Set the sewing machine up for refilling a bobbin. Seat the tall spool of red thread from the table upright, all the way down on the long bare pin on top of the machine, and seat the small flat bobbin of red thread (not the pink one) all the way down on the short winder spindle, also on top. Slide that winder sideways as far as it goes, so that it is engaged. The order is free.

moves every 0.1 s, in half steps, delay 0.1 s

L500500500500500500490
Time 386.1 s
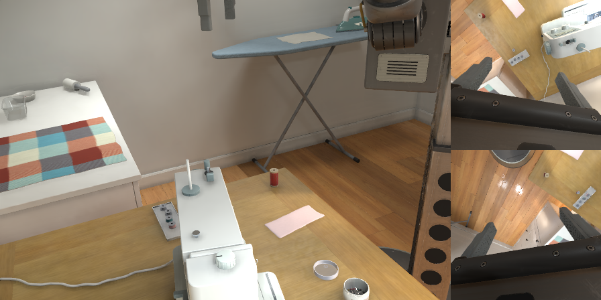C526 R539534568500600500461500408110e596466608 L495538473500600501461501408110e556471453

L494518508501504503500
L483548519503510503476
L472578529505514504500
L462598536506518507476
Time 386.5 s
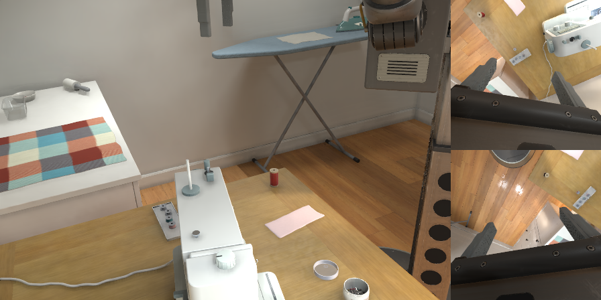C526 R540534568500600500461500408110e596466608 L493543476499600502458501409089e554473451

L460606542508520508500
L462608542507520509486
L464606543507520509500
L464606543507520509486
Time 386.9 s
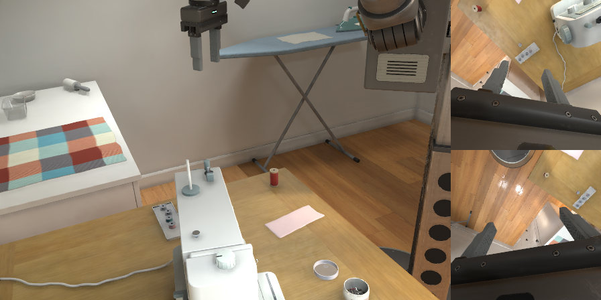C526 R539534567500600500461500408110e596466608 L486564483494600506447502415058e544482446

L461608544508520508500
L459608543509522508496
L460610542509522510500
L463610540507520509500
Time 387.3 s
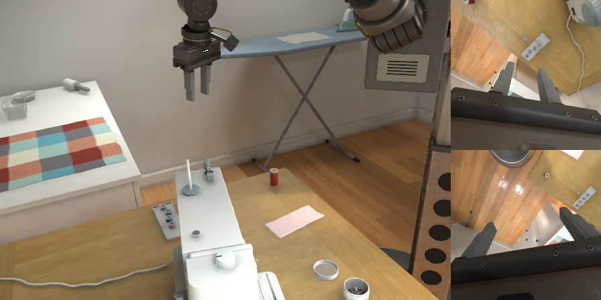C526 R539534567500600500461500408110e596466608 L478584491491599511435503424041e532492446

L465610539507520509500
L468610538507520509500
L470612535507522509500
L474614530507520509500
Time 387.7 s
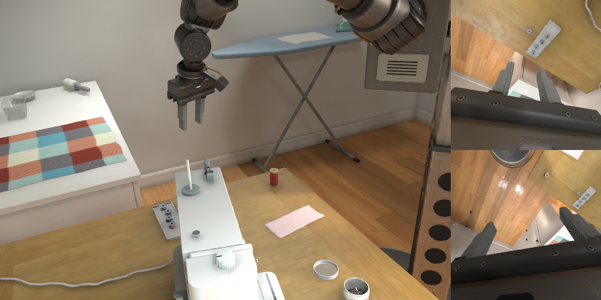C526 R539534568500600500461500408110e596466608 L471605498487598517426501433041e521504449

L480606522506516507500
L487594514
L493562506
L498530504
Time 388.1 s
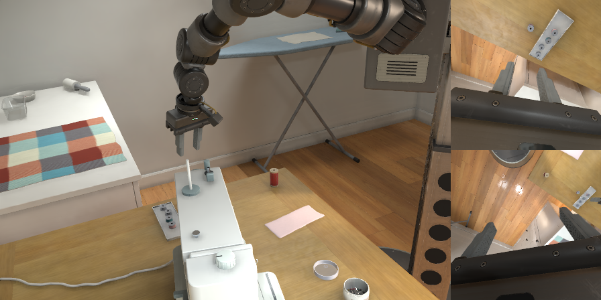C526 R539534567500600500461500408110e596466608 L468625502485597520420501440041e513516454

hold
L502498501
hold
hold
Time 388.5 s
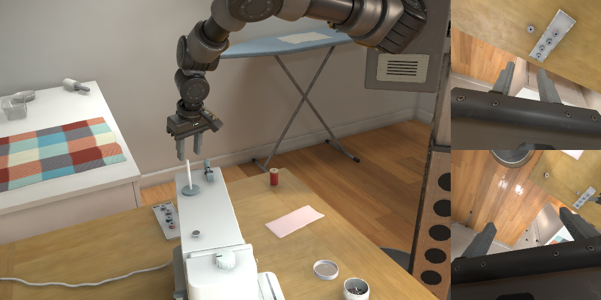C526 R539534567500600500461500408110e596466608 L468627502485597521420500440041e511519454

R500508500e500508500 L500508500e501508498
R502520501e500520500 L500520500e501522498
R502536501e500536500 L500536500e501538498
R499548502e498546504 L500548500e500546500
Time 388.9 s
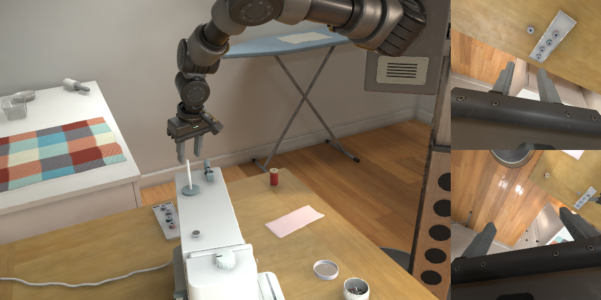C526 R540537567500600500461500408110e596468608 L468629502485597521420500440041e511520454

R499560502e495552507 L500560500e497554503
R500560500e495552507 L500560500e497554503
R500554500e497550503 L499554502e500552500
R500546500e500546500 L499546502e501546498
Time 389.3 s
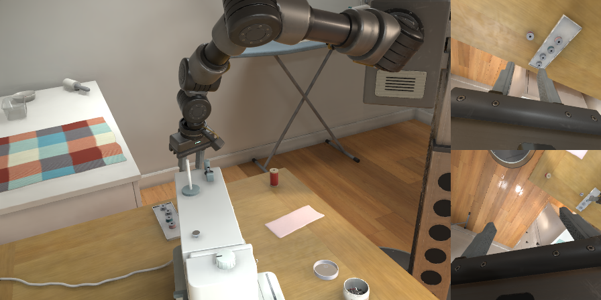C526 R539547568500600500461500408110e595477609 L468639502485597521420500440041e511530454

R502540501e503544499 L500540500e501542498
R502540501e503544499 L500540500e503542499
R502544501e500546500 L500544500e501544498
R500550500e500548500 L502548501e500548500
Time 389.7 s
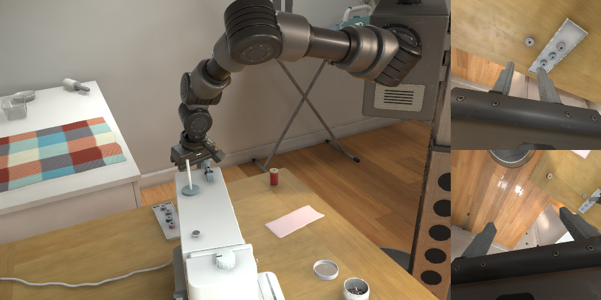C526 R540556568500600500461500408110e596486609 L467649502485597521420500440041e511539454

R500548500e501548498 L500546500e501546498
R500546500e501548498 L500546500e501546498
R502542501e501546498 L500544500e501544498
R500536500e504542495 L500536500e503540497
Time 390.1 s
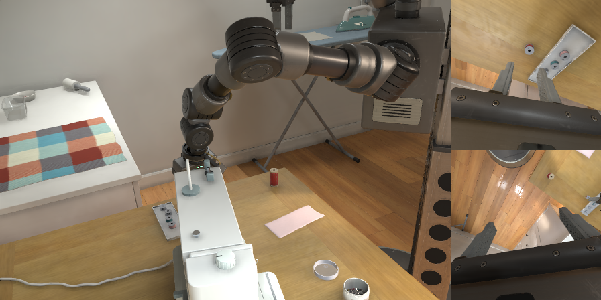C526 R539565568500600500461500408110e596495609 L467658502485597521420500440041e511548454

R500524500e507532494 L500522500e503526497
hold
hold
hold
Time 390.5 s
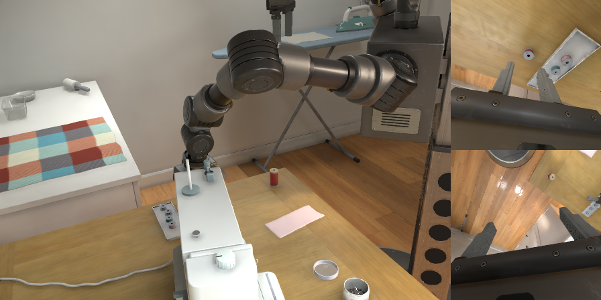C526 R539569567500600500461500408110e597501608 L467662502485597521420500440041e511554454

hold
hold
L498528499
L498554499500500500489
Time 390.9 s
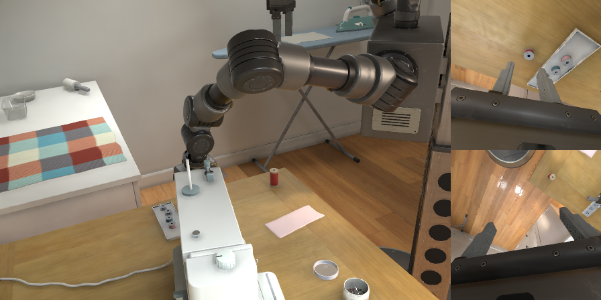C526 R539569568500600500461500408110e596501608 L467662502485597521420500440041e511554454

L498566499
L497554501
L498532499
L500512500
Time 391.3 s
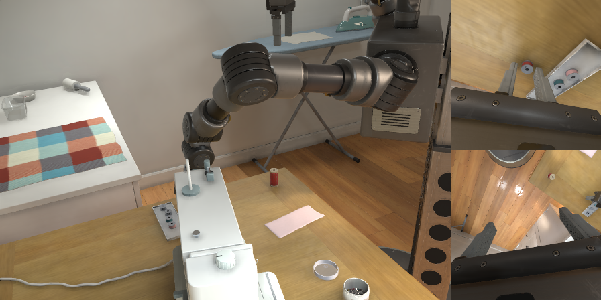C526 R539570567500600500461500408110e596501608 L467673502485597520420500440030e508560456

hold
L502498501500500500484
hold
hold
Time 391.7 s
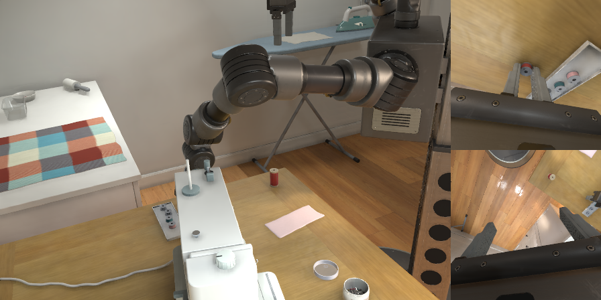C526 R540569568500600500461500408110e596501608 L467673502485597521420500440020e508561457

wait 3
R500496500 L500498500
R500490500e500490500 L500492500e501492498
R502480501e500480500 L500480500e501480498
R502468501e499466502 L500468500e500466500
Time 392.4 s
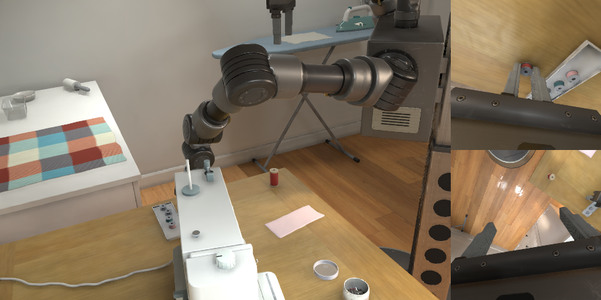C526 R539568567500600500461500408110e597501607 L467673502485597521420500440019e508561456

R502458501e500458500 L502456501e500456500
R500446500e503452497 L502446501e503448499
R500442500e505450493 L500442500e503446497
R500446500e503452497 L500446500e503448499
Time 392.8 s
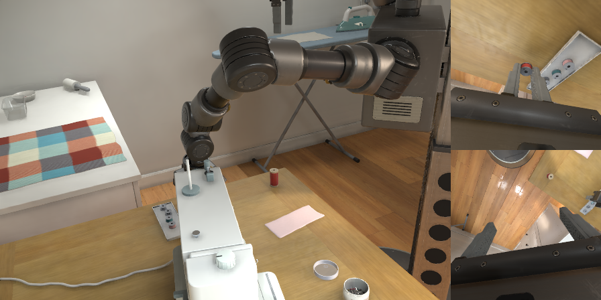C526 R539559568500600500461500408110e597493607 L467664502485597521420500440019e508553456

R500452500e500452500 L500450500e501452498
R500450500e500452500 L500450500e500450500
R499448502e501450498 L500450500e501450498
R502450501e501452498 L500450500e500450500
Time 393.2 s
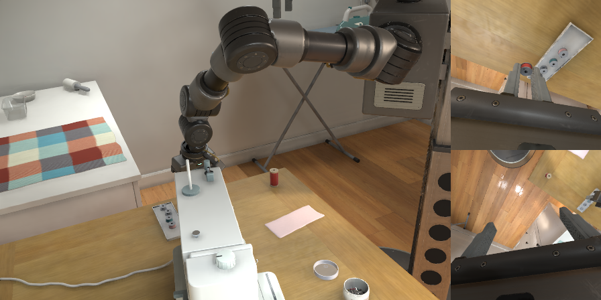C526 R539549568500600500461500408110e597484607 L467654502485597521420500440019e508543456

R502456501e499454502 L502454501e500454500
R502456501e498454504 L500456500e499454502
R500454500e499454502 L499456502e500454500
R500452500e500454500 L499452502e500452500
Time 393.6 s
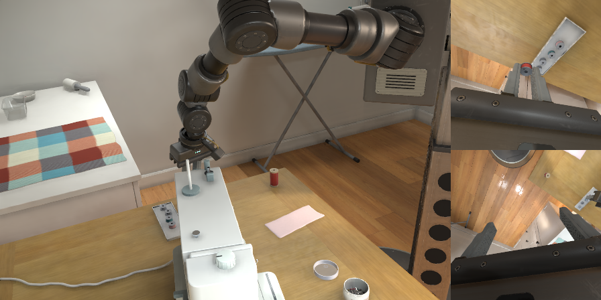C526 R540540568500600500461500408110e597475607 L467645502485597521420500440019e508534456

R500454500e500454500 L500454500e500454500
R502456501e500454500 L501454498e500454500
R502456501e500454500 L500456500e500454500
R500454500e500454500 L499454502e500454500
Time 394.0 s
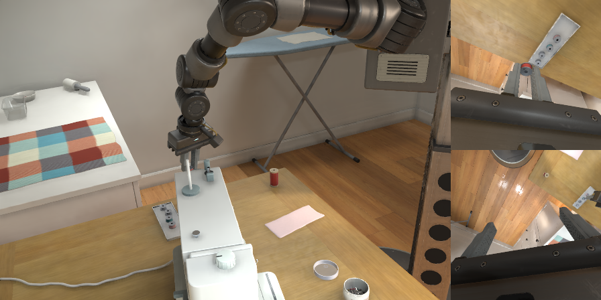C526 R540533568500600500461500408110e597466607 L467637502485597521420500440019e508525456

R500454500e500454500 L501454503e500454500
R500454500e500454500 L502454501e501454498
R500454500e499454502 L502454501e501454498
R502454501e499454502 L500454500e500452500
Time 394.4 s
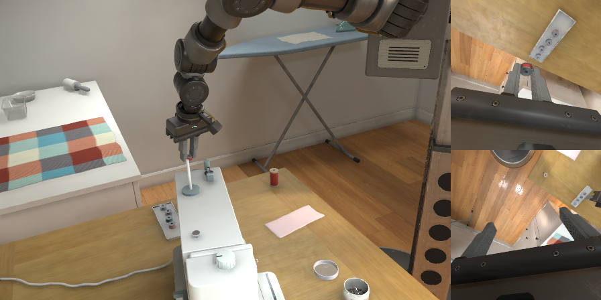C526 R539523568500600500461500408110e597457607 L467627502485597521420500440019e508516456

R502456501e497454503 L500456500e500454500
R500466500e492456508 L500464500e497460501
R500476500e493468506 L500476500e497472501
L500490500e499484502
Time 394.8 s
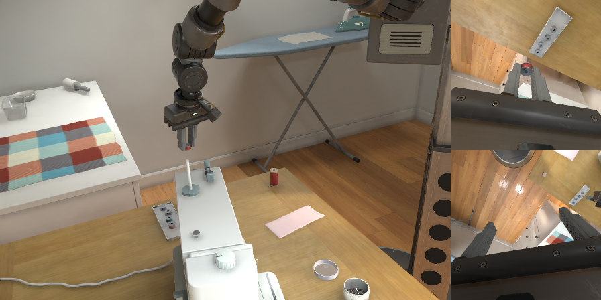C526 R540516567500600500461500408110e597448607 L467620502485597521420500440019e508508456

hold
R499498502
hold
hold
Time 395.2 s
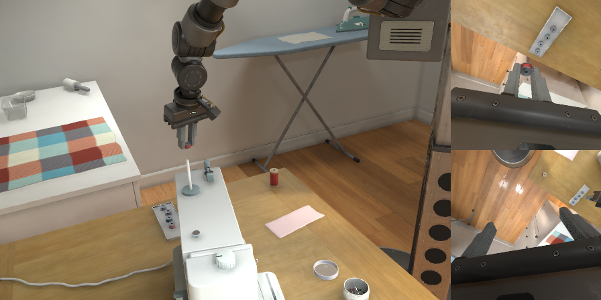C526 R539515568500600500461500408110e596446608 L467619502485597521420500440019e508506457

hold
L502462490500508500500
L506426476500516500500
L511396459502522501500
L518394443500524500500
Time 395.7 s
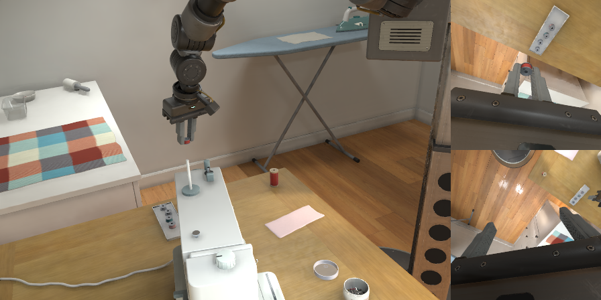C526 R539515568500600500461500408110e596446608 L467613500486597522417500444019e510502454

L521400426500526500500
L523414412498526499500
L526436396498526499500
L528456386498526499500
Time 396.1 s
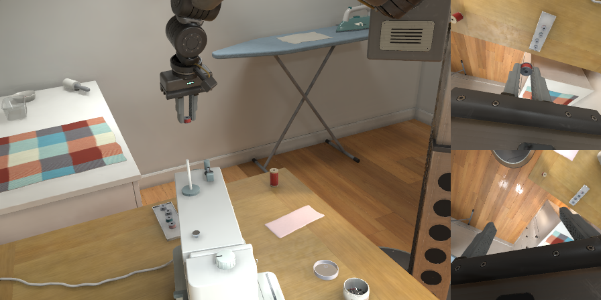C526 R540514568500600500461500408110e596446608 L471594487489596524409500458019e523492441

L529476378499526497500
L532490377499526497500
L532502377498526499500
L532506377498526499500
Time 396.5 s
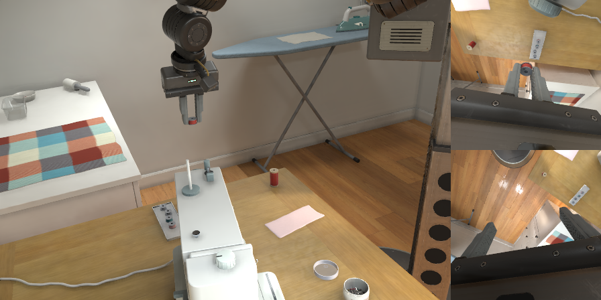C526 R540514568500600500461500408110e596446608 L477588465494596526403500474019e535491428

L532510377498524499500
L530510380498522499500
L525508397498514499500
L518506423
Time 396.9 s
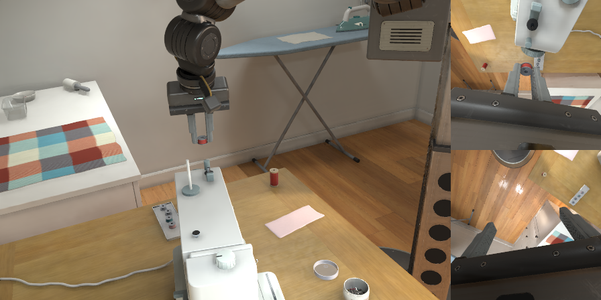C526 R539514568500600500461500408110e596446608 L484590443498596527400500491019e543493420

L512504457498502499500
hold
hold
hold
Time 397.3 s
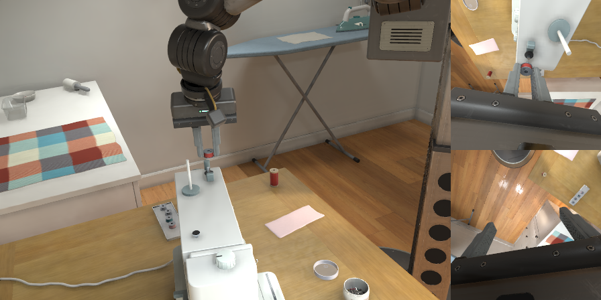C526 R540514567500600500461500408110e596446608 L486591432499596526400500494019e546494419

hold
L496514498
L495528498
L496536500
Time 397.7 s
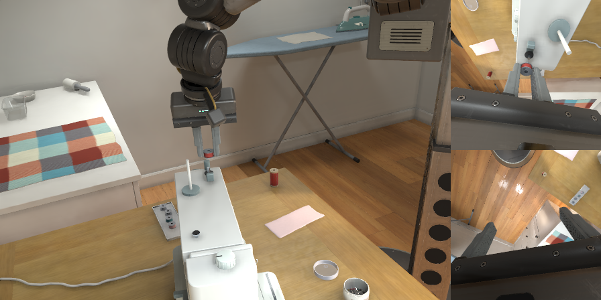C526 R540514568500600500461500408110e596446608 L486591432499597526400500494019e545494419

L497534501
R500500500 L499530502
L500522500
L500510500
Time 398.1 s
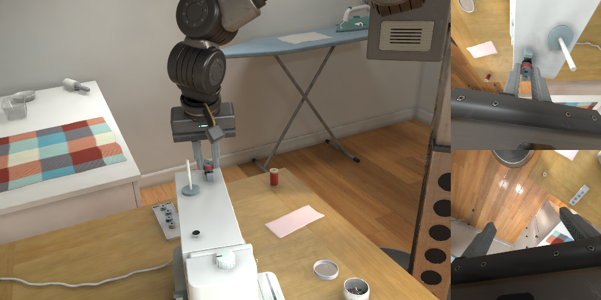C526 R539514568500600500461500408110e596446608 L486598432499597526400501494019e543498418

hold
hold
L500500504
L500500511
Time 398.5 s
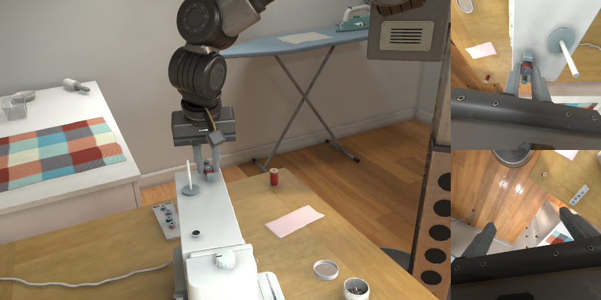C526 R540514568500600500461500408110e596446608 L486599432499597526400500494019e543499418

L498498514
L497498516
L498498514
L499500513
